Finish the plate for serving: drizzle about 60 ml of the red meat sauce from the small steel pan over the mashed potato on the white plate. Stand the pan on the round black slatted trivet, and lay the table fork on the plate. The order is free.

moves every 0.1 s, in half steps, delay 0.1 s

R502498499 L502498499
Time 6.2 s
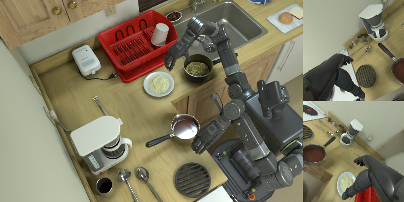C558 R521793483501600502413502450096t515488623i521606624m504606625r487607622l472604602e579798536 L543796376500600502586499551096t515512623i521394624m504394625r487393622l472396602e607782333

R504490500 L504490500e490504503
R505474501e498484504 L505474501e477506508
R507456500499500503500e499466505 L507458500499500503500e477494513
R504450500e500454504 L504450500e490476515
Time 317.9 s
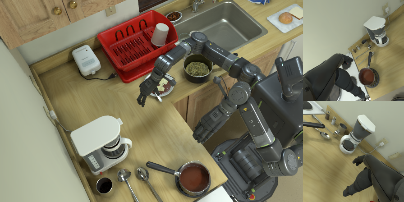C558 R482823451501600502418501443090t515494625i524599626m506599626r490540566l478539560e547799523 L543767376500600502586499551096t515512623i521394624m504394625r487393622l472396602e606762339

hold
hold
hold
hold
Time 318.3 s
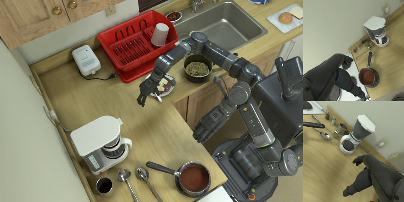C558 R482823451501600502418501443090t515494625i524599626m506599626r490540566l478539560e547799523 L543767376500600502586499551096t515512623i521394624m504394625r487393622l472396602e606762339

hold
hold
hold
hold
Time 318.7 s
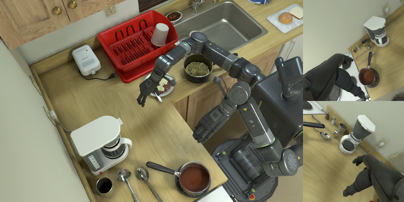C558 R482823450501600502418501443090t515494625i524599626m506599626r490540566l478539560e547799523 L543767376500600502586499551096t515512623i521394624m504394625r487393622l472396602e606762339

hold
hold
hold
hold
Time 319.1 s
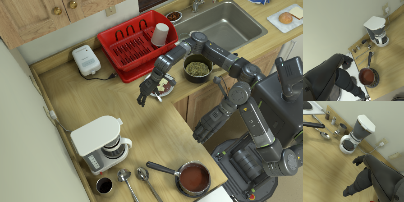C558 R482823450501600502418501443090t515494625i524599626m506599626r490540566l478539560e547799523 L543767376500600502586499551096t515512623i521394624m504394625r487393622l472396602e606762339

hold
hold
hold
hold
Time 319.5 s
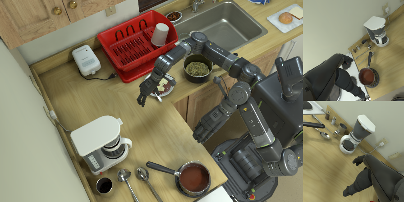C558 R482823451501600502418501443090t515494625i524599626m506599626r490540566l478539560e547799523 L543767376500600502586499551096t515512623i521394624m504394625r487393622l472396602e606762339

hold
hold
hold
hold
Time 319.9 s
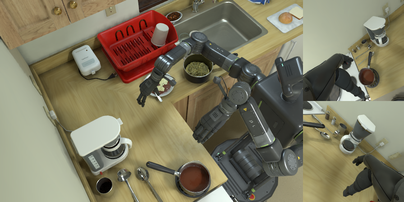C558 R482823451501600502418501443090t515494625i524599626m506599626r490540566l478539560e547799523 L543767376500600502586499551096t515512623i521394624m504394625r487393622l472396602e606762339

done
